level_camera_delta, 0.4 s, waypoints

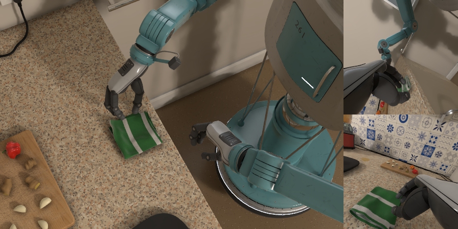R -59 1148 570, 10 89 -44, -91 -10 -41, 21, tips 15 29 124, 21 65 126, 4 64 125. L 119 1101 457, -41 91 7, 42 26 -87, 21, tips 15 -29 124, 21 -64 126, 4 -65 126. Camera 2094, 4 90 44, 100 -4 0

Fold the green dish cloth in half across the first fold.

R529511512493509505501t500499501 L500500500500500500499t500500500i500499500m500500500
